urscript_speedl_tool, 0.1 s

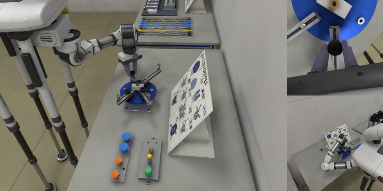R -96 670 1008, 0 100 0, -83 0 -56, 28. Base. Camera 820, -3 63 77, 100 5 0

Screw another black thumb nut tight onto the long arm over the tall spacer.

speedl(in_tool([0.000, 0.000, 0.000, 0.00, 0.00, 0.03]), a=5)
rq_move(153)
set_base([0.000, 0.000, 0.00])
